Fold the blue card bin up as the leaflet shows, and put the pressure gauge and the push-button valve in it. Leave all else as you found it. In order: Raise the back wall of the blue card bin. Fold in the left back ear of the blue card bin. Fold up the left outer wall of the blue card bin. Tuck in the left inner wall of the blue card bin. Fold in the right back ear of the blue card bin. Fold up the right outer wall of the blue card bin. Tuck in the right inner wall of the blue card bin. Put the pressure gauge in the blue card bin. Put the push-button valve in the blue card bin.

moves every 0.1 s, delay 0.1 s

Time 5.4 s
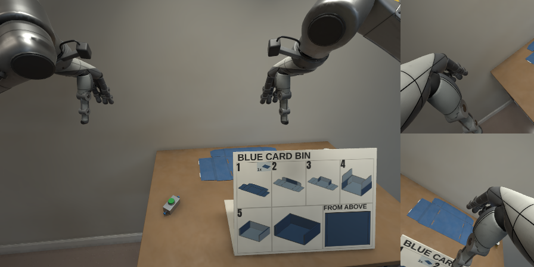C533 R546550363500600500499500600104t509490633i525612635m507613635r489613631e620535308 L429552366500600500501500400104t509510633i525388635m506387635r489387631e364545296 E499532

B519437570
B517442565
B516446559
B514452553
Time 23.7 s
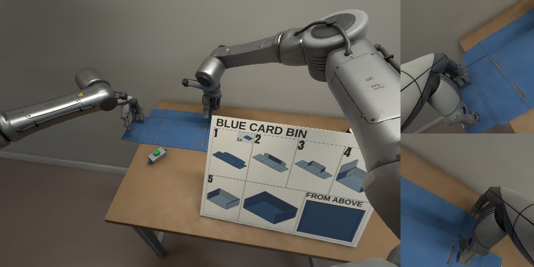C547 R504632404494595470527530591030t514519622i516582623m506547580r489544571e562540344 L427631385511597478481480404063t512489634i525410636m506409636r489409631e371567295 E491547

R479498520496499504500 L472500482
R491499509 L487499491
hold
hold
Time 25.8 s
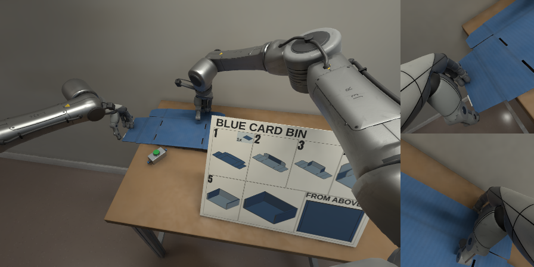C547 R498637403491594466524535590029t515520622i516581623m506547580r489544571e559545344 L423632382510597478481480404065t512489634i525408635m506409636r489408631e368568291 E491547

R502499501495500501500t501516497i502484496r500500497 L538489498506501499500t499503500i500497501m500497500r500497500
R502498501495500502500t501518496i503483495m500500496r500500497 L549497498507501499500t500502500i500499501m500499500r500499500e514511512
R502498501495500502500t499497501i499504502m500500502r500500502 L554501498508502498500t499504500i500497500m500496500r500496500
R502498501495500502500i498509504 L554501498508502498500t500502500i500499500m500498500r500498500
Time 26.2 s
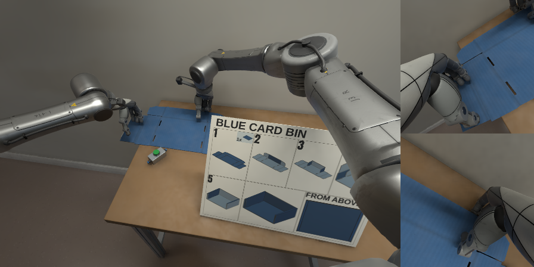C547 R498636403489591460524541588008t517534620i519568620m507547576r489544568e558548344 L438629382511598486480488403069t512492634i525406636m506407636r489406631e372571295 E491547

R502499500495500501500i498510504 L553502497508501498500t499505500i500495500m500495500r500495500
R502499500495500501500t500497501i500502501 L551503497508501498500t500502500i500498500m500498500r500498500
Rt500501500i500499499m500500501 L539510497507501498500t499504500i500496500m500495500r500496500
R500499499499500501500t500501500 L525516498505501499500r500497500
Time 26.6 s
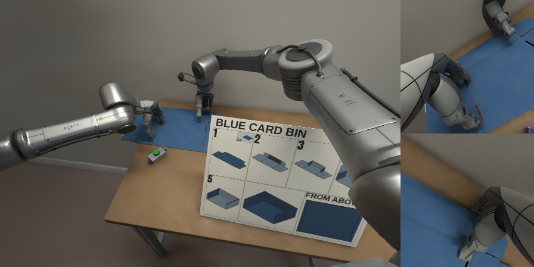C547 R499636404487588454523548585022t515525622i517578624m506547580r489544571e557551344 L459630381513599497478500402077t511496634i525402636m506402636r489401631e380581299 E491547

L511520498
L503518498
L500512498
Ri500497499
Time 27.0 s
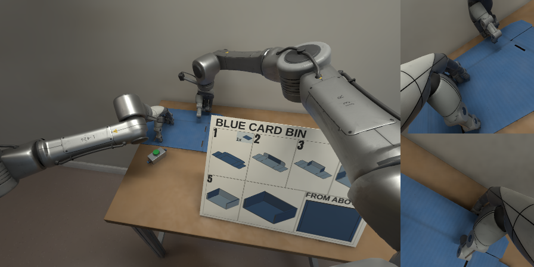C547 R498636404487587453523549584021t516525622i517579624m506547580r489544571e556552345 L464636382514599500477503403083t510499634i525400636m506400635r489399631e383585299 E491547

hold
Ri501496499
R501497499t500502500i500498499
R502492494503501503500t500503499i501496498m500500499 Lt500499500
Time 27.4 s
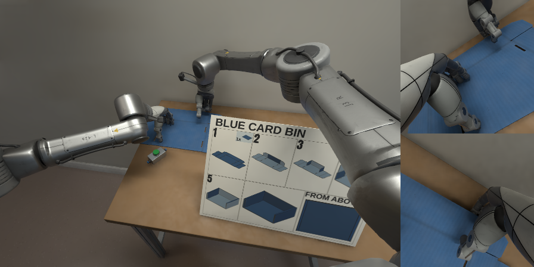C547 R498636404487587453523549584021t516526622i517578624m506547580r489544571e556552345 L464636382513599499477502403083t510499634i525400636m506400635r489399631e383585300 E491547

R502486488506502506500t501510498i502489497m500500497r500500497
R502482485510502509500t501517495i503480492m500500496
R501483483512502510500t501518494i504476490r500500497e535475495 Lm499497501
R499487482514502510500t501517494i505476489m500500497r500500497
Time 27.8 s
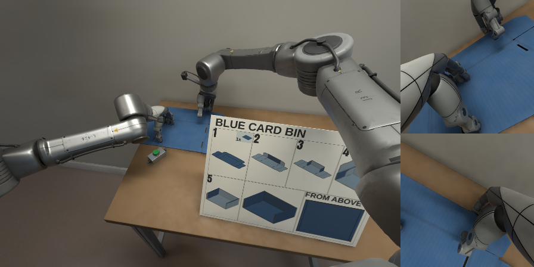C547 R499632400478590463521541589005t518539619i518572622m507547576r489544569e570543343 L463636382513599499477503403085t510501633i525400636m508401635r489399631e382585299 E491547

R497491483515503509500t499509497i503482491m500500497r500500497 Lt501496500
R498495486516503508500t499504499i502489494m500500497r500500497 Lm498496501
R499498490515504508500t499507498i502488493m500500497r500501497 Lt501495501
R500500495514504509500t500514495i503482491m500500497r500501497
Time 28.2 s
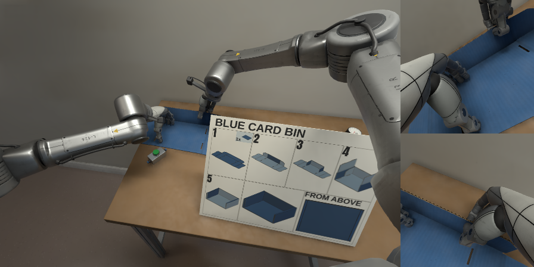C547 R498629395465592484521524595000t519546617i520562619m507547572r489544565e578534341 L464636382513599500477503403085t510500633i525400636m508400635r489399631e382585300 E491547

R501501499513504509500t501517494i504479490m500500497r500501497
R501501499513505509500t501518492i503478488m500501497r500501497 Lt501495501m498497501
R501501498512505508500t502520490i504477486 Lm498497501
R500502499508504505500t502522489i505476485m500501499r500501499 Lt501494501
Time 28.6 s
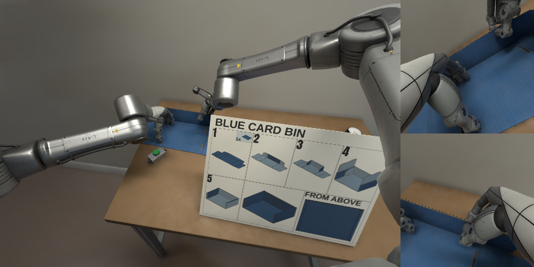C547 R498629395453588503524509597000t519546619i519560622m507548569r489546561e583535340 L464636382513599500477503403085t510500634i525400636m507399635r489399631e383585300 E491547

R500504500t502524488 L498507499t501496500m499500500r500501500
R500507500t503524487 L497496500499499499500t500493501i499502500m500502500e498494501
R500510500t503525487 L494482502499498498500t501485501i499507501m500505500r500503500
R500510500t503524487 L490470506498496498500t501472499i499516501m500510500
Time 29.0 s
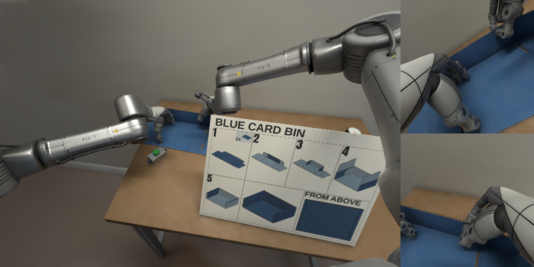C547 R498629396451587508526506596000t519545620i520559622m507548568r489547559e583536340 L463635382514599499477502403079t511495634i525401636m507399635r489400631e382583300 E491547

Rt502523489i505477484 L486467507496495497500t501470496i499517499m500511499r500505500
Rt502523489 L484469509495495497500t499509499i501494499m500501500r500501500
Rt502523489 L483472511495495497500t498515500i501496499m500503500r500508500
Rt502523489 L483478515495494497500t497517501i501495500m500499501r500504500
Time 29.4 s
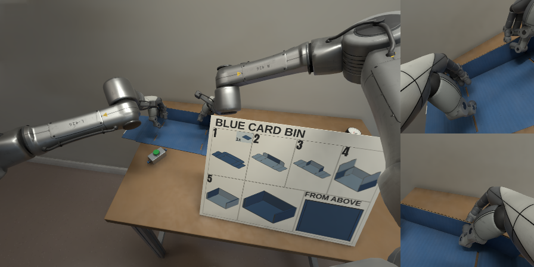C547 R498629396452587508526505596000t519545619i519559622m507548568r489547559e583537340 L458623385518598495484498401055t514480634i524409636m507408635r489404631e379574302 E491547

Rt502523489 L483484520494494497500t500503500m500502500r500501500
Rt502523489 L484491526494494497500i500502500m500502500r500501500
Rt502523489 L484497530495495497500t501492500i500503500r500505500
Rt502523489 L485501529496495498500t500499500i500500499m500501500r500501500e515492514
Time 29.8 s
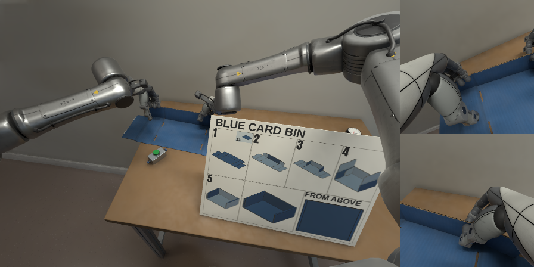C547 R498629396452587508526505596000t519545619i519559622m507548568r489547559e583537340 L451617394523597488492490401061t512487634i525410636m506410635r489408631e382570305 E491547

Rt502523489 L486504526496494498500t500497500i500502500m500504500r500503500
Rt502523489 L488512519495494498500t500498500i500505500m500505500r500505500
Rt502523489 L490521512495494497500t501496500m500505500r500505500
Rt502523489 L492524506496495498500t501496500i500505500m500505500r500505500
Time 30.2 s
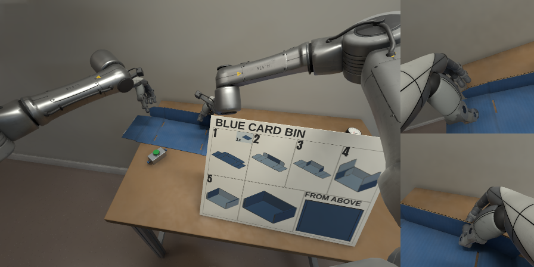C547 R498629396452587508526505596000t519545619i519559622m507548568r489547559e583536340 L445621403528594483499482402052t513483634i525414636m506414635r489414631e387569309 E491547

Rt502523489 L494521503498496499500t500493499i500504499m500502499r500504500
Rt502523489 L497513501499498499500t501483497i499510499m500505499r500506500
Rt502523489 L500505500t501482497i499510499m500506499r500501500
Rt502523489 Lt499506501i500498501m500500501
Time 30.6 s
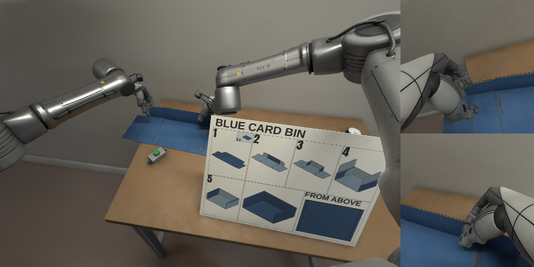C547 R499629396452587508526505596000t519545619i519559622m507548568r489547559e583536340 L444628405531593481503479402033t515470632i524423635m506419634r489419631e388572309 E491547

Rt502523489
Rt502523489
Rt502523489
Rt502523489
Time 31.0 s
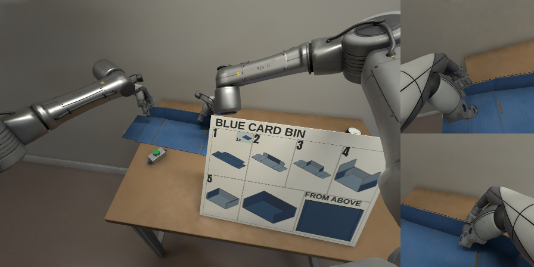C547 R498629396452587508526505596000t519545619i519559622m507548568r489547559e583536340 L444628405531593481503479402045t514480634i525419636m506418636r489418631e388572309 E491547

Rt502523489 L501500497500503500500
R500510498t502523489 L503500492500506500500
R499510497t502523489 L501500483500505500500
Rt502523489 L499500474
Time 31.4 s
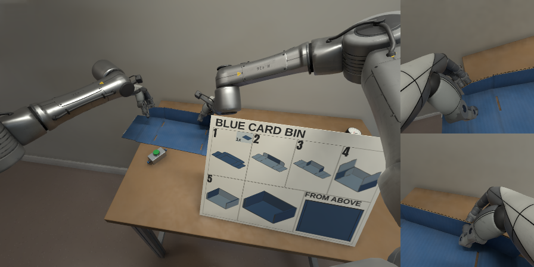C547 R498629395452587508526505596000t519545619i519559622m507548568r489547559e583536340 L444628401530593480497479402045t514480634i525419636m506418636r489418631e386573307 E491547

R499510497t502523489 L502501468501500500500
Rt502523489 L510502467504499500500
Rt502523489 L519503469507498500500i500502499e486512484
Rt502523489 L527504474510497500500i500503499
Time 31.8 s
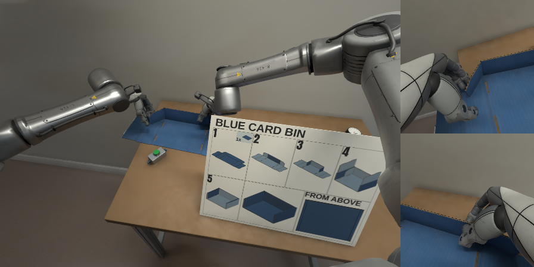C547 R498629395452587509526505596000t519545620i519559622m507548568r489547559e584537340 L449628388529595488500487401046t514480634i525417635m506418636r489418631e378576300 E491547

Rt502523489 L532503482511497500500
Rt502523489 L535503491511497500500
Rt502523489 L533504500511497500500i500502500
Rt502523489 L529505506511497500500
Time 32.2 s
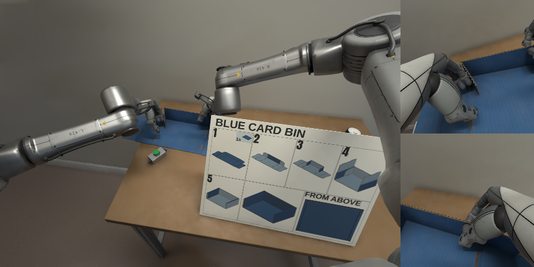C547 R498629395452587509526505596000t519545620i519559622m507548568r489547559e583537340 L460630385529596503504502400045t514480634i525420635m506418636r489418631e381586298 E491547

Rt502523489 L521503509508498500500
Rt502523489 L514501509
Rt502523489 L507500507i501499500
Rt502523489
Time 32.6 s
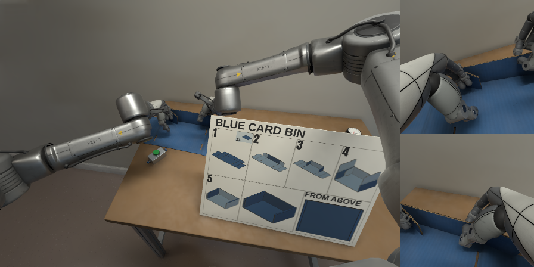C547 R498629395452587509526505596000t519545620i519559622m507548568r489547559e583537340 L467630389529595510505508401044t514480634i525421635m506418636r489418631e386590300 E491547

Rt502523489 L494496495497500500500i501498501
Rt502523489 L487491487494501499500t500499500m500501500r500501500e485483498
Rt502523489 L482484487492499498500e483478499
Rt502523489 L483480491491495497500m500501500
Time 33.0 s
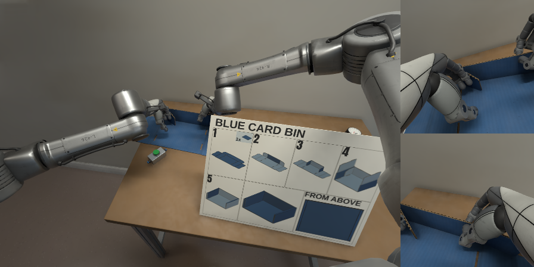C547 R498629395452587508526505596000t519545620i519559622m507548568r489547559e583536340 L462627385530595504506502400044t514480634i526419636m506419636r489419631e381585299 E491547

Rt502523489 L481477496490491496500t500499500i499500500
Rt502523489 L478477499489489496500i499501500m500501500r500501500
Rt502523489 L472483504488488496500t500499500
Rt502523489 L468491508488487495500i500502500m500501500
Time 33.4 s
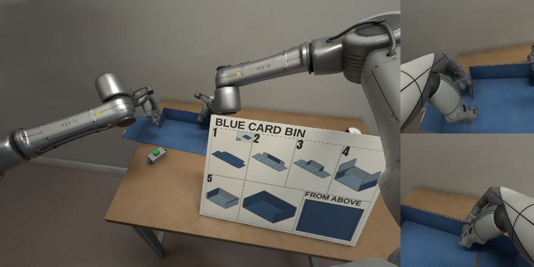C547 R498629395452587509526505596000t519545620i519559622m507548568r489547559e583536340 L454618384536593494520486403043t514479634i525420636m506420636r489419631e377578299 E491547

R500510498t502523489 L463498512488487495500t500499500r500501500
Rt502523489 L461501515488487495500m500501500
R500510497t502523489 L462504515488487495500t500498500i500502500r500501500
Rt502523489 L464508514488487496500t500494499i500505499m500502499r500502500
